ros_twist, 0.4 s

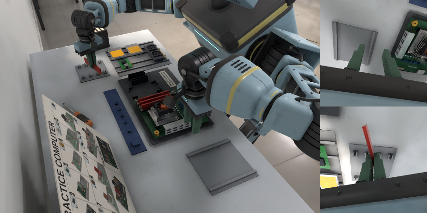R 539 -324 81, 0 -1 -100, 94 33 0, 5. L 360 254 162, 0 -1 -100, 1 -100 1, 39. Base. Camera 659 735 732, -29 -69 -66, -92 40 -2

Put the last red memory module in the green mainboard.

right_twist: {linear: {x: -0.053, y: 0.063, z: 0.002}, angular: {x: 0.01, y: 0.01, z: 0.39}}
right_gripper: {position: 0.004}
left_twist: {linear: {x: 0.000, y: 0.000, z: 0.000}, angular: {x: 0.00, y: 0.00, z: 0.00}}
left_gripper: {position: 0.039}
cmd_vel: {linear: {x: 0.000, y: 0.000}, angular: {z: 0.000}}
